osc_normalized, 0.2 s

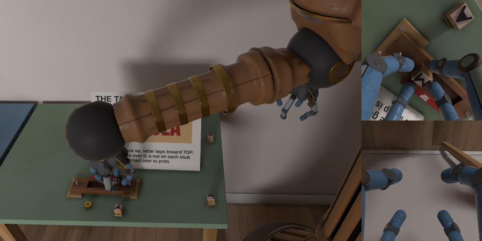R 366 -209 99, 16 2 -99, 98 13 16, 90, tips 0 -55 179, 54 0 179, 0 55 179, -54 0 179. L 545 552 46, 0 -1 -100, -77 63 0, 42, tips 0 31 179, 31 0 179, 0 -31 179, -30 0 179. Base. Camera -194 789 973, 61 -45 -66, -61 -79 -3

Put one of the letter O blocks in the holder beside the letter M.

[0.000, 0.000, 0.000, 0.000, 0.000, 0.000, 0.07, 0.000, 0.000, 0.000, 0.000, 0.000, 0.000, 0.000, 0.000, 0.000, 0.000, 0.000, 0.000, 0.003, 0.001, 0.035, 0.000, 0.000, 0.000, 0.57, 0.000, 0.000, 0.000, 0.000, 0.000, 0.000, 0.000, 0.000, 0.000, 0.000, 0.000, 0.000, 0.000, 0.000, 0.000]
